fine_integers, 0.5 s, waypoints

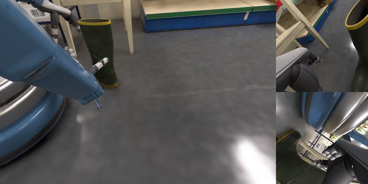R 409 -262 248, 87 49 -6, -49 87 -1, 136, tips 21 -16 175, 30 149 177, 6 149 178, -18 150 173, -39 147 146. L 475 17 278, 0 0 -100, -100 0 0, 136, tips 21 15 175, 30 -148 177, 6 -149 178, -18 -150 173, -40 -147 146. Camera 86 -883 613, 54 52 -67, 66 -75 -5
40919,-26246,24788,-4208,15866,3874,13630,2137,-1632,17486,3039,14889,17684,579,14921,17824,-1752,14996,17270,-3937,14747,14556,47518,1697,27766,22215,-22203,-48,13630,2135,1546,17529,2993,-14846,17697,564,-14900,17791,-1779,-14975,17267,-3980,-14705,14585

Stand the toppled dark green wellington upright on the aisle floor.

40660,-26363,25099,-4195,15753,3935,13630,2142,-1621,17490,3034,14883,17685,589,14870,17837,-1743,14926,17265,-3932,14757,14553,47529,1671,27754,22217,-22210,-30,13630,2134,1546,17529,2993,-14846,17697,563,-14899,17792,-1780,-14975,17267,-3981,-14705,14585
